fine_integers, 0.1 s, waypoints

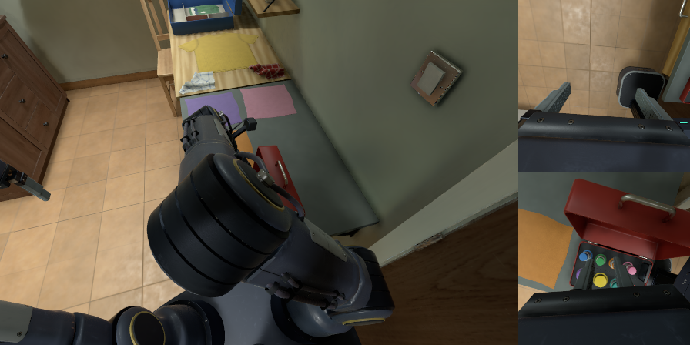R 423 -74 999, 10 -34 -93, -93 -36 3, 31. L 419 460 1073, 0 0 -100, 0 -100 0, 110. Base. Head -15 55. Camera 42 -17 1532, 55 -15 -82, -26 -97 0
42298,-7406,99855,23811,-16267,4110,3150,41868,46007,107312,31392,2,-33,11000,0,0,0,-2641,9610

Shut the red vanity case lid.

41685,-7758,101855,25940,-14094,3655,3828,41869,45986,107325,31407,2,-13,11000,-27,2,2,-2685,9600
